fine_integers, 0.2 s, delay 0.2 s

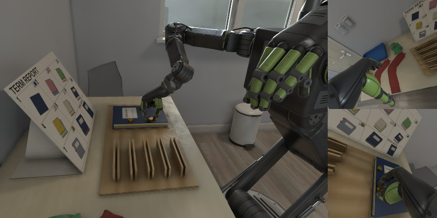R 471 -205 50, 1 1 -100, 81 -59 0, 12, tips 15 32 124, 24 59 126, 6 59 125, -10 40 58, -21 40 53. L 443 298 341, 0 0 -100, -100 0 0, 96, tips 15 12 123, 21 -106 124, 4 -106 125, -13 -107 122, -28 -104 102. Base. Camera 760 540 466, -38 -82 -43, -92 39 6
47052,-20508,4972,-27980,-14191,-172,1178,1484,3205,12366,2366,5872,12564,592,5892,12470,-958,4011,5814,-2124,3985,5252,44280,29849,34133,22208,-22190,-12,9600,1502,1197,12309,2111,-10565,12424,400,-10619,12530,-1256,-10691,12154,-2815,-10436,10223,0,0,0

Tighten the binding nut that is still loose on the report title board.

47034,-20552,4916,-31409,442,-39,0,1699,4461,11970,2235,5177,12353,590,5462,12253,-965,4064,5761,-2115,4066,5161,44278,29839,34139,22205,-22198,-23,9600,1500,1196,12309,2112,-10564,12424,400,-10618,12530,-1256,-10692,12154,-2815,-10435,10223,-1,2,1
